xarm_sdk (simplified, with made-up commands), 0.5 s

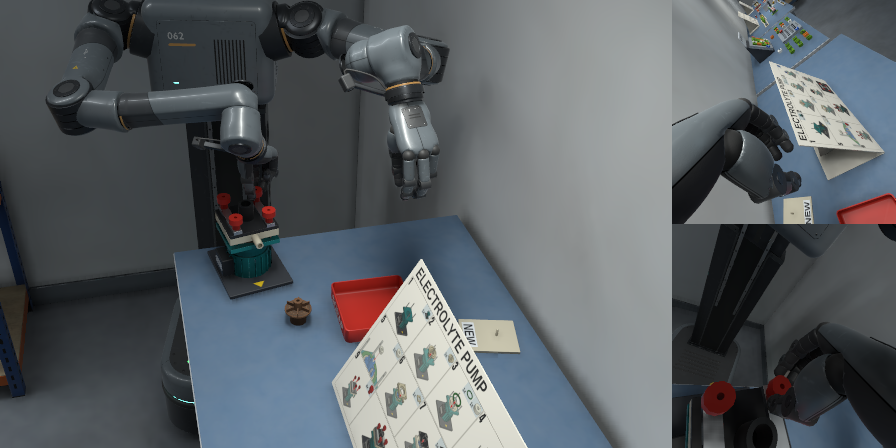R 378 117 177, -1 -1 -100, -96 27 1, 21, tips 17 28 124, 25 66 125, 6 65 125, -13 40 67. L 655 397 367, -1 0 -100, -94 -34 1, 24, tips 17 -26 124, 25 -67 124, 6 -67 124, -13 -41 66. Base. Camera 1760 263 1066, -82 1 -58, 0 100 2
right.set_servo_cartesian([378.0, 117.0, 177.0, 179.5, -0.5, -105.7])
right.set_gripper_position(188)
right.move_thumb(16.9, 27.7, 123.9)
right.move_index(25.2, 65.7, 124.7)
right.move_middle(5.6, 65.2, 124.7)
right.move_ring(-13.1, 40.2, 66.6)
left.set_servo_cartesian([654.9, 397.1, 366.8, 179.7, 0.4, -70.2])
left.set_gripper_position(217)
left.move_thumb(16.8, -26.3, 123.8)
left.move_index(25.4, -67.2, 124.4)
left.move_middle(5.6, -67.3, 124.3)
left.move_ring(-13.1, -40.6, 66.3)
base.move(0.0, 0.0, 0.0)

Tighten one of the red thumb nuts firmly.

right.set_servo_cartesian([378.5, 116.2, 177.0, 179.5, -0.5, -105.2])
right.set_gripper_position(27)
right.move_thumb(19.0, 52.3, 115.1)
right.move_index(24.1, 50.8, 120.4)
right.move_middle(5.6, 52.2, 119.7)
right.move_ring(-13.2, 40.2, 61.1)
left.set_servo_cartesian([655.2, 397.0, 366.6, 179.7, 0.4, -70.2])
left.move_thumb(16.8, -26.4, 123.8)
left.move_index(25.8, -67.2, 124.4)
left.move_ring(-13.4, -40.7, 65.8)
